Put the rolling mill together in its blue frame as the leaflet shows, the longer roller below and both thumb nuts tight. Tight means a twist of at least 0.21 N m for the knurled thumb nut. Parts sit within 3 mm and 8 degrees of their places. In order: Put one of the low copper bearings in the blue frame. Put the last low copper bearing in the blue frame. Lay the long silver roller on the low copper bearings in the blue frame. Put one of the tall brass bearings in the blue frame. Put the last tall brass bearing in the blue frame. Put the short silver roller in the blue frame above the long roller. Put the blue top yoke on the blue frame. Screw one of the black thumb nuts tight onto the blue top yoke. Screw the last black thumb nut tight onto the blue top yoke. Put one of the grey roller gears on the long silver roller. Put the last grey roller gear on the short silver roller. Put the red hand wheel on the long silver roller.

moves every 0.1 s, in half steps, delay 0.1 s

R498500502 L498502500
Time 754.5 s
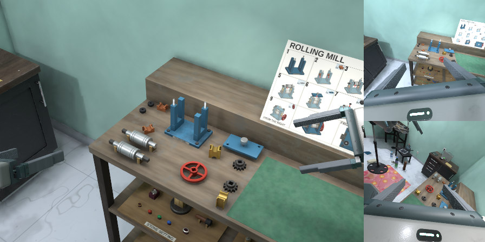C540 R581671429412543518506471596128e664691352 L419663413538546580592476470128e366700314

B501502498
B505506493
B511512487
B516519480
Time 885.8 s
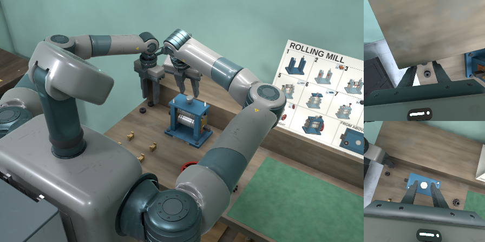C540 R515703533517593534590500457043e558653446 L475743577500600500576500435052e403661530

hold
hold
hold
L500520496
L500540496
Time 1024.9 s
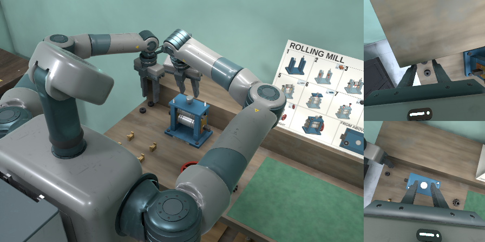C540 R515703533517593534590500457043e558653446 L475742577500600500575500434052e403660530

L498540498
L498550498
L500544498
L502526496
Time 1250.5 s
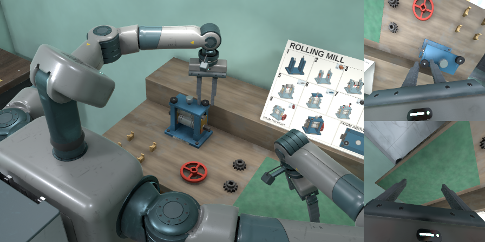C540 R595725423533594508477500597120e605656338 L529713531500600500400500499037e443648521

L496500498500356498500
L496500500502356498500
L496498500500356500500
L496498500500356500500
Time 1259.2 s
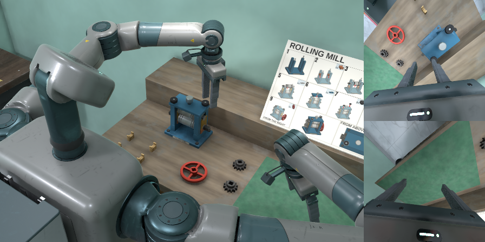C540 R595725423533594508477500597120e605656338 L532704518503600505459497591050e444643520

L527556377509462486500
L525568383509464484500
L523574387509466484505
L523576389509466484500
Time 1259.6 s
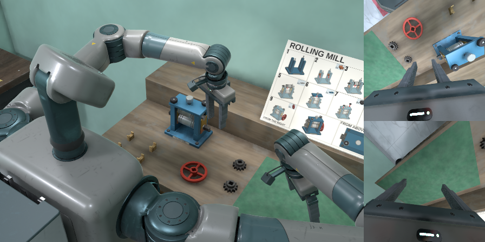C540 R595725423533594508477500597120e605656338 L537712498509599513440495580050e450646517

L523576391509466486497
L525578391507466486500
L525578393507468484500
L523578393509468484500
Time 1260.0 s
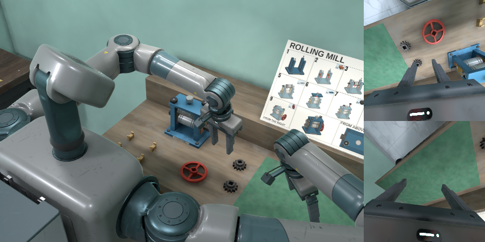C540 R595725423533594508477500597120e605656339 L542725480513597521425496566052e461652511

L518568403509470486500
L513554421507476488500
L508534446504484492500
L503518472
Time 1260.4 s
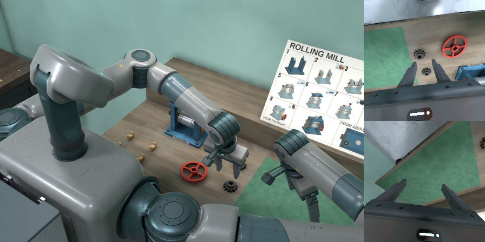C540 R595725423533594508477500597120e605656339 L546737464516595528414499552052e473660502

L501506488
hold
hold
L502520502
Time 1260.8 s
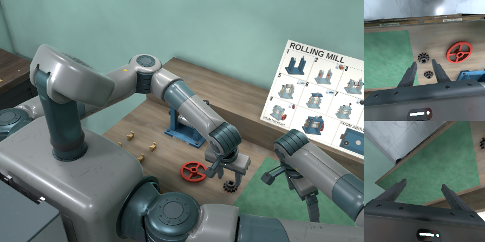C540 R595725424533594508477500597120e605656339 L547739461517594530413500549052e476661499

L506540506500498500500
L506548508
L506540510
L504524506
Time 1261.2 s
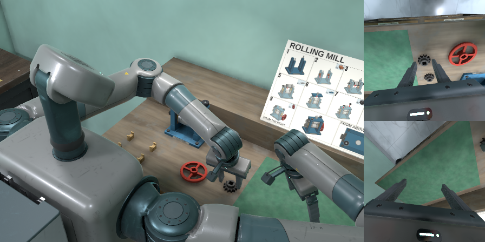C540 R595725423533594508477500597120e605656339 L548745462516594530412500548052e476664498

hold
L498504500
hold
hold
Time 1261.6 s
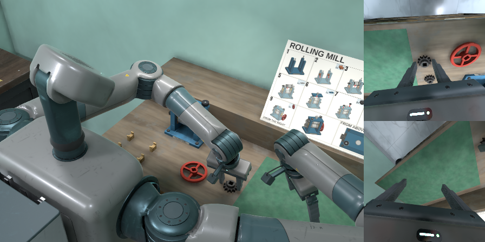C540 R595725423533594508477500597120e605656339 L548747462516594530412500548052e476666498

hold
L498498500500500500460
L498498500500500500460
L498498498500500498460
L498500498500500498490
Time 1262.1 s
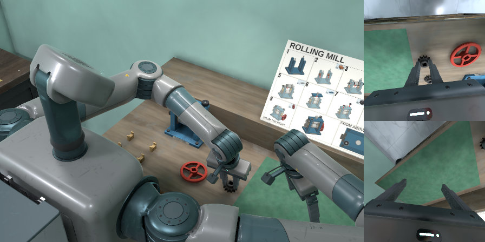C540 R595725423533594508477500597120e605656339 L548747463516594530412500548028e476666498

L496484500500500500490
L498458500500500500490
L498434500
L498428500
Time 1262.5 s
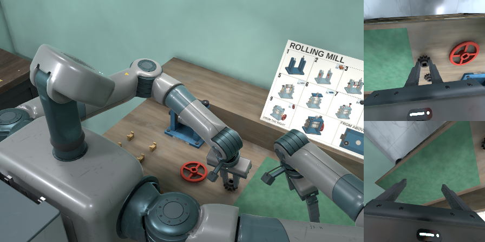C540 R595725424533594508477500597120e605656339 L548744463517594530412501548028e476665499

L496442500
L496464500
hold
hold
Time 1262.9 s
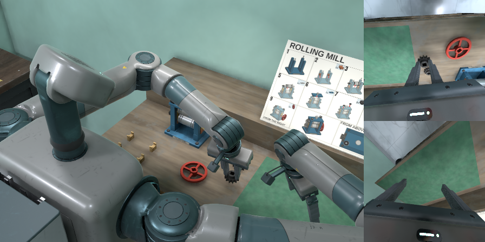C540 R595725423533594508477500597120e605656339 L548735463517594530412501548028e475659499

hold
hold
L487500515494494496500
L477500533486488489500
L464502556477482483500
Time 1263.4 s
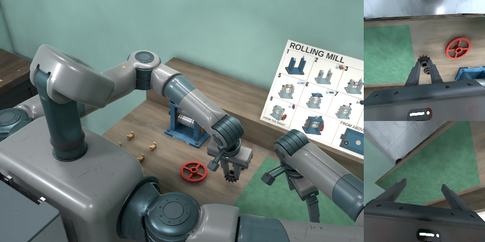C540 R595725423533594508477500597120e605656339 L548735463517594529412501547028e475658500

L453502570471476479500
L447500578469474477500
L443498580467472475500
L441498580467472475500
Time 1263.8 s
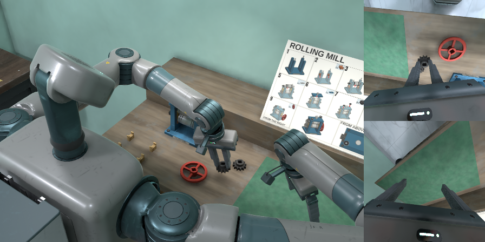C540 R595725424533594508476500597120e605656339 L541735475526595516408519533028e458663513

L441496578467470477500
L437496575467472479500
L433496571465472480500
L425496567463474482500
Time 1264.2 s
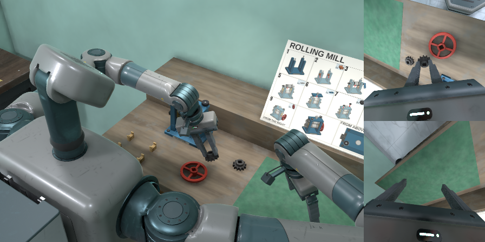C540 R595725424533594508477500597120e605656338 L531735488537593503408536512028e434670524

L419496563461474484500
L415498560459474486500
L413498556459476486500
L412496554459476486500
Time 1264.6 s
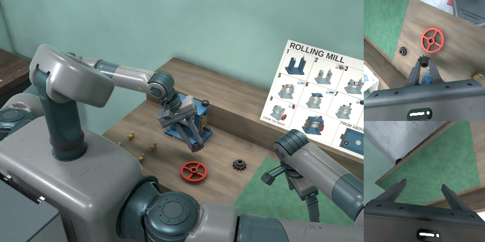C540 R595725424533594508477500597120e605656338 L520734497545589491411544492028e408676528

L412494552459476486500
L410494554456476488500
L411496556456476488500
L413496558456476488500
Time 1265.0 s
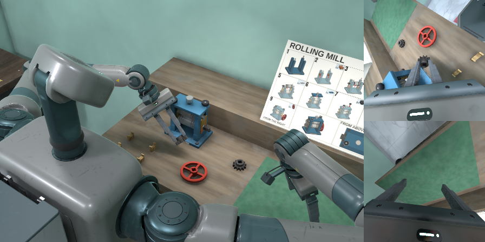C540 R595725424533594508477500597120e605656338 L505734506553581477417546469028e384681527

L413494556458476488500
L417492558458476488500
L421492561458476488500
L433492565456478490500
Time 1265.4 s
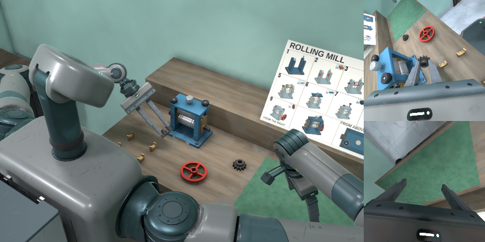C540 R595725424533594508477500597120e605656338 L489733517564569465427540445028e365684521

L447492572456480490500e477518485
L469490579454482492500
L488490584454484492500
L506494590452484494500
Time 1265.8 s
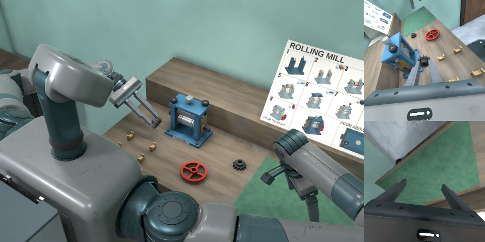C540 R595725424533594508477500597120e605656338 L481731530571555457436527428028e357686517

L518496595452486496500
L530498591454488496500
L537502578460488496500
L538516544472492497500
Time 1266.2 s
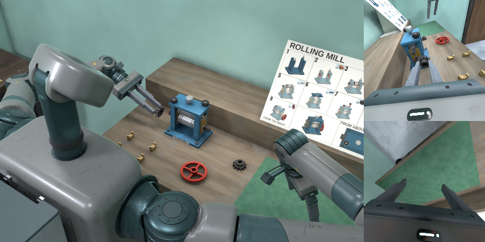C540 R595725424533594508477500597120e605656339 L484731546576540449442507419028e369692520

L536528512
L524526493494498500500
hold
hold
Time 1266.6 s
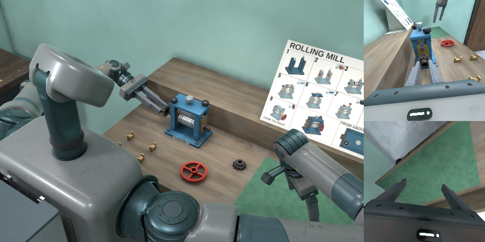C540 R595725424533594508477500597120e605656339 L489735549578534447444500417028e379696521

hold
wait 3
L500498496
L502498496
hold
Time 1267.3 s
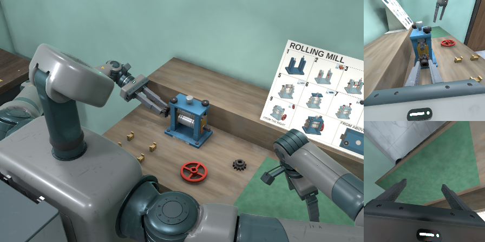C540 R595725424533594508477500597120e605656338 L490735549578534448444500417028e380697521

hold
hold
L502496494502500498500
L506494490504500496500
L511496488
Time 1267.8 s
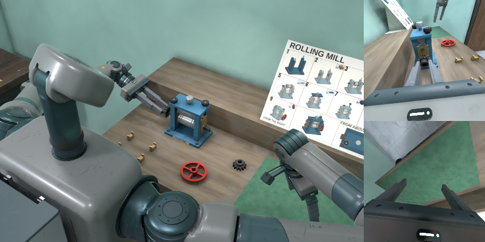C540 R595725424533594508477500597120e605656339 L491735549578534448444500417028e380697521

L513498489
L515498489
L517498485
L519498483
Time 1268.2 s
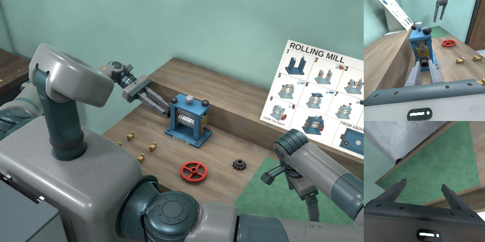C540 R595725424533594508477500597120e605656339 L493735547578534448444502417028e380697521

L521498483
L519498483
L517498485
L508498490
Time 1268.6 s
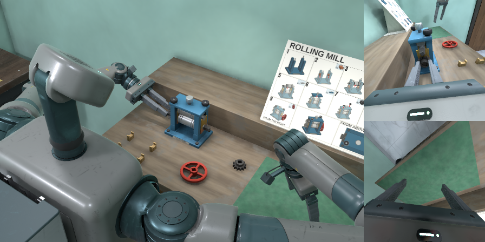C540 R595725424533594508477500597120e605656339 L496735545578534448444502417028e381698521

L502498494
hold
L500498496
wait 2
L500498494502500500516
hold
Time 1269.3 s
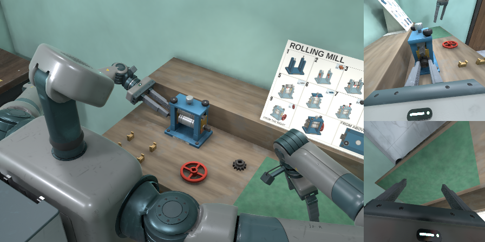C540 R595725424533594508477500597120e605656338 L496735545578534448444502417028e381698521

L500500496
hold
L494500502
L475490513
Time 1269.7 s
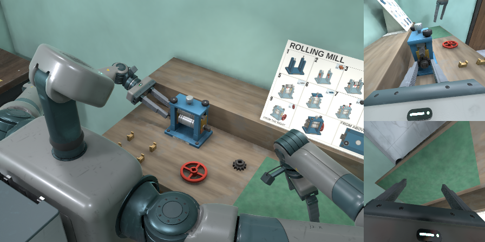C540 R595725423533594508477500597120e605656338 L497735544578535448444502417044e381698521

L455478522e494482506
L445458516506500500500
L444446494514502503500
L448460458526506505500
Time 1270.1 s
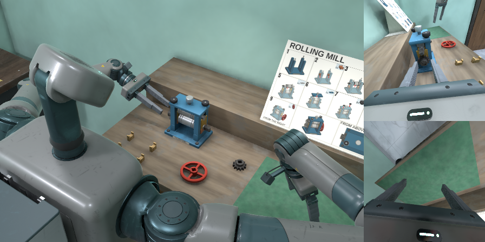C540 R595725424533594508477500597120e605656338 L491731547578536449444504417044e378695521

L451484426536508508500
L458508410542510510500
L468516407544512510504
L484518409546514512500
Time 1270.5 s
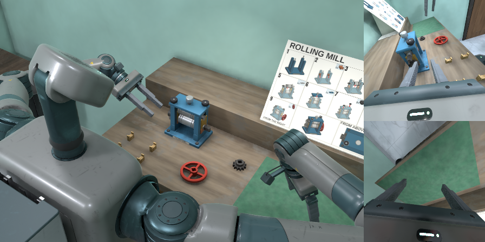C540 R595725424533594508477500597120e605656338 L483728536574549455441517421044e363688519

L500516414544516512500
L521512421544516512500
L541512428541518514500e549476526
L561512435541520516500
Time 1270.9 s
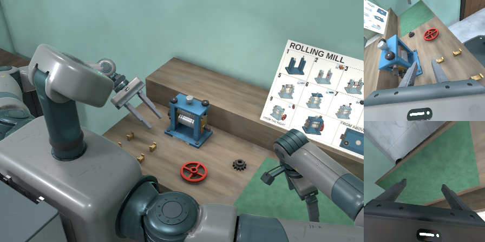C540 R595725424533594508477500597120e605656339 L484731522567565463433531433048e357683518

L575512439541522518500
L581512441541520518500
L583510442541520518504
L583510442541520516500
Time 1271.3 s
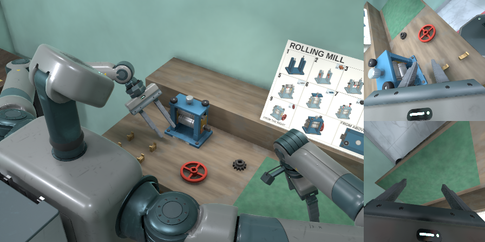C540 R595725424533594508477500597120e605656339 L494733514557577471423537448048e370680524

L583508444541520516500
L583508444541520516500
L583506444541520518500e662472509
L584508446539522518500e666468499
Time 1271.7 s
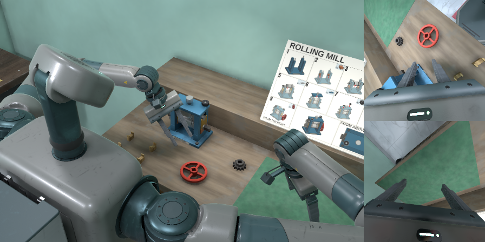C540 R595725424533594508477500597120e605656339 L510735503545588486414539469052e392677528

L586506450539522518500
L588508454539522520500
L590506458539522520500
L592506460537522522500
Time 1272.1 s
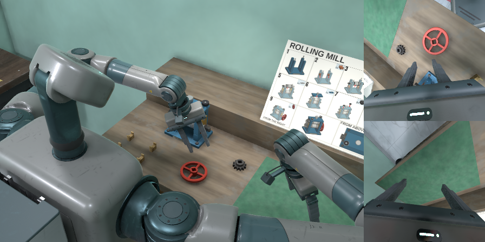C540 R595725424533594508477500597120e605656339 L525736495534594501407534489052e420671528

L592504464535524524500
L593504468533524525500
L593506472533524527500
L593506472533524527500
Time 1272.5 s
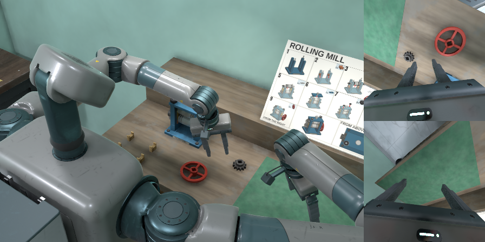C540 R595725423533594508477500597120e605656339 L541738490522596516402521507052e447665519

L589504472531522525500
L577502475525518521500
L559502483519514515500
L534500489512508509500
